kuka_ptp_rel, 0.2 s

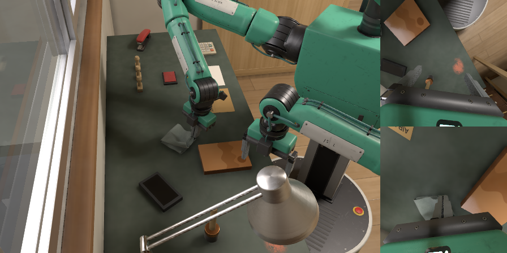R joints -42 110 18 137 77 -70 68, 363 -388 31, -1 -15 -99, 12 98 -15, 2. L joints 97 9 -84 97 97 -96 89, 495 -74 204, 0 0 -100, 0 100 0, 110. Torso joints 503. Camera 1124 129 934, -59 -42 -69, -59 81 1

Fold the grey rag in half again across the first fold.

R: PTP_REL {A1 -0.89, A2 0.18, A3 -0.36, A4 -0.01, A5 -1.04, A6 0.40, A7 0.07}
R: GRIP(0.0)
